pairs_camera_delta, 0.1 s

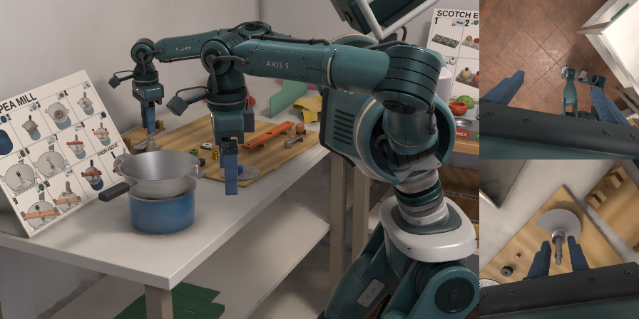R -248 -92 2190, 2 93 37, -43 -33 84, 28. L -19 24 1359, 3 93 37, -10 -36 93, 110. Base. Camera 1658, -3 -93 -37

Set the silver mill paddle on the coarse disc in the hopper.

R: position x=+0 y=-1 z=+0 grip=-28 | L: position x=+0 y=+0 z=+0
